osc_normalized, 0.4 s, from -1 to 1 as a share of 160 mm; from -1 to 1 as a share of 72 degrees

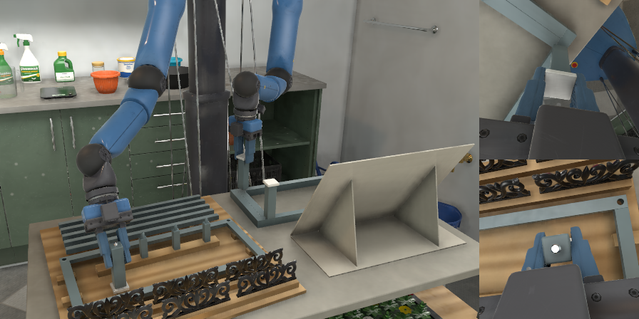R 583 -594 934, 61 -3 -79, -6 -100 0, 29. L 316 -108 982, 0 -1 -100, -97 -24 1, 33. Base. Camera 1412 -826 1492, -78 50 -37, 53 85 2

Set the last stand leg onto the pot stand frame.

[0.000, 0.000, 0.000, 0.000, 0.000, 0.000, 0.98, 0.002, 0.002, 0.017, 0.000, 0.000, -0.398, 1.00, 0.000, 0.000, 0.000]
